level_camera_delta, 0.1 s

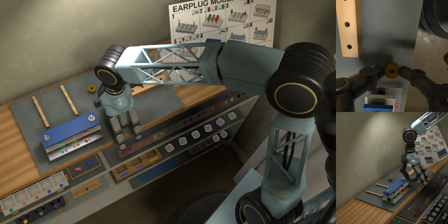R -45 1043 571, 0 100 0, 54 0 -84, 22, tips 0 -24 175, 30 95 176, 0 21 177, -30 103 173. Camera 1108, 11 86 50, 99 -12 0

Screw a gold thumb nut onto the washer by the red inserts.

R498478499500491500485t500515495i500500500m500476490r500498501
